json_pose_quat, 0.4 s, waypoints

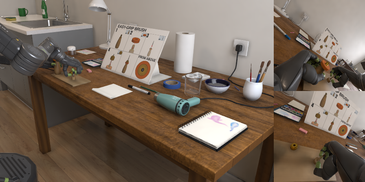R 488 -198 26, 12 11 -99, 93 -35 7, 10, tips 17 28 106, 18 62 107, 6 43 73, -10 40 65, -21 39 59. L 470 -50 74, 17 -98 -9, -98 -17 -6, 23, tips 15 -25 124, 21 -61 126, 3 -64 125, -12 -66 121, -28 -61 109. Base. Camera -193 -1395 476, 64 67 -37, 72 -69 0
{"right": {"position": [0.488, -0.198, 0.026], "rotation": [0.011, -0.818, -0.570, -0.078], "gripper": 0.010, "thumb": [0.017, 0.028, 0.106], "index": [0.018, 0.062, 0.107], "middle": [0.006, 0.043, 0.073], "ring": [-0.010, 0.040, 0.065], "little": [-0.021, 0.039, 0.059]}, "left": {"position": [0.470, -0.050, 0.074], "rotation": [0.420, 0.551, -0.490, 0.529], "gripper": 0.023, "thumb": [0.015, -0.025, 0.124], "index": [0.021, -0.061, 0.126], "middle": [0.003, -0.064, 0.125], "ring": [-0.012, -0.066, 0.121], "little": [-0.028, -0.061, 0.109]}, "base": [0.000, 0.000, 0.000]}

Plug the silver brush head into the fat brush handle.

{"right": {"rotation": [0.011, -0.816, -0.573, -0.078], "gripper": 0.002, "thumb": [0.018, 0.034, 0.106], "index": [0.018, 0.057, 0.108], "middle": [0.006, 0.043, 0.074]}, "left": {"position": [0.470, -0.049, 0.074], "rotation": [0.421, 0.551, -0.490, 0.528], "gripper": 0.008, "thumb": [0.015, -0.034, 0.122], "index": [0.021, -0.057, 0.124], "middle": [0.004, -0.061, 0.124]}}
